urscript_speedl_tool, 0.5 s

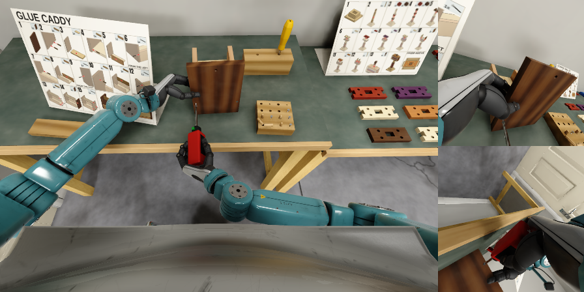R -67 505 272, -7 9 99, -92 38 -10, 35, tips 12 23 124, 20 72 125, 5 74 125. L -72 455 436, 90 42 8, 9 0 -100, 11, tips 15 -37 123, 22 -63 126, 3 -64 126. Base. Head 0 62. Camera 1365, 0 88 47, 100 0 0

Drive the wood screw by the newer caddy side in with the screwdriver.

speedl(in_tool([0.000, 0.000, 0.000, 0.00, 0.00, 0.00]), a=5) # right
rq_move(201) # right
set_thumb([0.000, 0.000, 0.000]) # right
set_index([0.000, 0.000, 0.000]) # right
set_middle([0.000, 0.000, 0.000]) # right
speedl(in_tool([0.000, 0.000, 0.000, 0.00, 0.00, 0.00]), a=5) # left
rq_move(255) # left
set_thumb([0.000, 0.000, 0.000]) # left
set_index([0.000, 0.000, 0.000]) # left
set_middle([0.000, 0.000, 0.000]) # left
set_base([0.000, 0.000, 0.000])
set_head([0.00, 0.00])
